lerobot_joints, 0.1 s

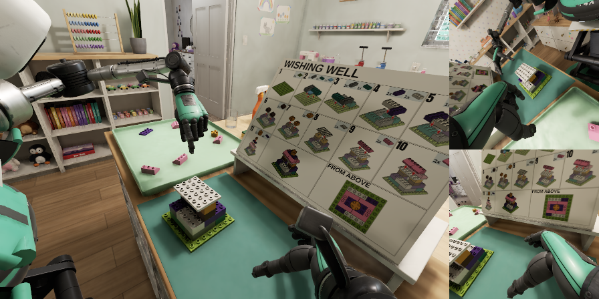R joints 93 108 -84 125 -52 33 -172, 463 -292 64, 0 70 -72, 100 0 0, 96, tips 15 -12 123, 21 106 124, 4 106 125, -13 107 122, -28 104 102. L joints 117 41 -87 93 127 -77 -56, 512 52 129, 0 0 -100, 32 95 0, 38, tips 15 -10 124, 15 -84 125, 6 -43 75, -10 -40 66, -21 -39 60. Torso joints 103. Camera 222 -382 393, 63 62 -48, 72 -70 4
{"right_j1.pos": 92.6, "right_j2.pos": 108.2, "right_j3.pos": -84.3, "right_j4.pos": 125.5, "right_j5.pos": -51.9, "right_j6.pos": 33.1, "right_j7.pos": -171.6, "right_grip.pos": 100, "right_thumb_x.pos": 15.0, "right_thumb_y.pos": -12.0, "right_thumb_z.pos": 123.1, "right_index_x.pos": 21.1, "right_index_y.pos": 105.7, "right_index_z.pos": 124.2, "right_middle_x.pos": 4.0, "right_middle_y.pos": 106.2, "right_middle_z.pos": 125.3, "right_ring_x.pos": -12.5, "right_ring_y.pos": 106.7, "right_ring_z.pos": 121.6, "right_little_x.pos": -28.1, "right_little_y.pos": 104.4, "right_little_z.pos": 102.2, "left_j1.pos": 117.2, "left_j2.pos": 40.7, "left_j3.pos": -86.5, "left_j4.pos": 93.3, "left_j5.pos": 127.2, "left_j6.pos": -77.0, "left_j7.pos": -56.4, "left_grip.pos": 40, "left_thumb_x.pos": 15.0, "left_thumb_y.pos": -10.0, "left_thumb_z.pos": 124.1, "left_index_x.pos": 15.3, "left_index_y.pos": -83.7, "left_index_z.pos": 125.4, "left_middle_x.pos": 6.0, "left_middle_y.pos": -43.2, "left_middle_z.pos": 74.6, "left_ring_x.pos": -9.8, "left_ring_y.pos": -40.0, "left_ring_z.pos": 65.9, "left_little_x.pos": -21.2, "left_little_y.pos": -39.0, "left_little_z.pos": 59.6, "t1.pos": 103.4}

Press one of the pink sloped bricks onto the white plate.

{"right_j1.pos": 92.7, "right_j2.pos": 108.2, "right_j3.pos": -84.1, "right_j4.pos": 125.5, "right_j5.pos": -51.9, "right_j6.pos": 33.3, "right_j7.pos": -171.5, "right_grip.pos": 100, "right_thumb_x.pos": 14.9, "right_thumb_y.pos": -11.9, "right_thumb_z.pos": 123.1, "right_index_x.pos": 21.1, "right_index_y.pos": 105.6, "right_index_z.pos": 124.3, "right_middle_x.pos": 3.9, "right_middle_y.pos": 106.2, "right_middle_z.pos": 125.3, "right_ring_x.pos": -12.6, "right_ring_y.pos": 106.7, "right_ring_z.pos": 121.6, "right_little_x.pos": -28.2, "right_little_y.pos": 104.3, "right_little_z.pos": 102.2, "left_j1.pos": 118.5, "left_j2.pos": 44.7, "left_j3.pos": -88.1, "left_j4.pos": 95.1, "left_j5.pos": 125.2, "left_j6.pos": -72.9, "left_j7.pos": -50.2, "left_grip.pos": 41, "left_thumb_x.pos": 14.6, "left_thumb_y.pos": -9.4, "left_thumb_z.pos": 124.6, "left_index_x.pos": 14.9, "left_index_y.pos": -83.7, "left_index_z.pos": 125.4, "left_middle_x.pos": 6.0, "left_middle_y.pos": -43.2, "left_middle_z.pos": 74.8, "left_ring_x.pos": -9.8, "left_ring_y.pos": -40.3, "left_ring_z.pos": 65.8, "left_little_x.pos": -21.0, "left_little_y.pos": -39.1, "left_little_z.pos": 59.6, "t1.pos": 102.2}
